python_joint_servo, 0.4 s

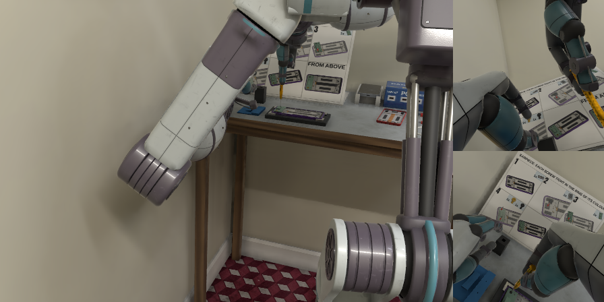R joints 110 4 -100 103 -138 90 -70, 635 248 935, 9 6 -99, 99 -9 8, 0, tips 22 49 153, 25 66 154, 9 56 79. L joints 15 33 1 108 21 10 26, 707 349 905, 88 -31 -36, -41 -10 -91, 12, tips 22 -35 154, 23 -82 155, 9 -54 92. Torso joints 461. Base. Camera -817 214 1254, 92 13 -37, 15 -99 3
right.servo_j([1.925, 0.070, -1.750, 1.806, -2.410, 1.579, -1.221])
right.gripper.move(0.000)
right.move_thumb(0.022, 0.049, 0.153)
right.move_index(0.025, 0.066, 0.154)
right.move_middle(0.009, 0.056, 0.079)
left.servo_j([0.259, 0.582, 0.018, 1.882, 0.358, 0.171, 0.453])
left.gripper.move(0.012)
left.move_thumb(0.022, -0.035, 0.154)
left.move_index(0.023, -0.082, 0.155)
left.move_middle(0.009, -0.054, 0.092)
torso.move(0.461)
base.move(0.000, 0.000, 0.000)

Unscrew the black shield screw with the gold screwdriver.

right.servo_j([1.944, 0.143, -1.778, 1.852, -2.444, 1.364, -1.404])
right.move_thumb(0.026, 0.065, 0.148)
right.move_index(0.028, 0.050, 0.148)
left.servo_j([0.260, 0.582, 0.017, 1.881, 0.358, 0.170, 0.453])
left.gripper.move(0.013)
left.move_middle(0.009, -0.054, 0.093)
